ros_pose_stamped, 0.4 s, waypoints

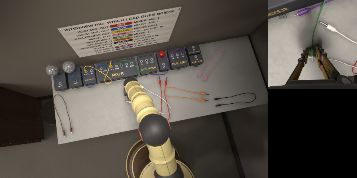R 540 264 22, -8 0 -100, 9 -100 0, 26. Base. Camera 327 219 1294, 21 3 -98, 11 -99 -1
pose: {position: {x: 0.5397, y: 0.2637, z: 0.0219}, orientation: {x: 0.998, y: 0.044, z: -0.038, w: 0.001}}
gripper: {position: 0.0262}
base: {forward: 0.0000, left: 0.0000, turn_left: 0.000}

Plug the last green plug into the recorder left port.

pose: {position: {x: 0.5396, y: 0.2644, z: 0.0192}, orientation: {x: 0.998, y: 0.044, z: -0.039, w: 0.001}}
gripper: {position: 0.0001}
base: {forward: 0.0000, left: 0.0001, turn_left: 0.000}
